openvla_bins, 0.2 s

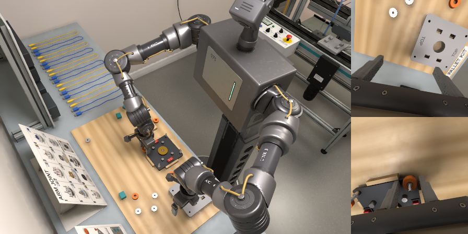R -153 157 1402, -7 61 79, -61 -65 45, 42. L 40 346 1126, -7 61 79, 73 -51 46, 110. Base. Camera 1250, 7 -62 -79

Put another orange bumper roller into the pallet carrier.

128 127 127 128 128 128 101 128 128 128 128 128 128 255 128 128 128
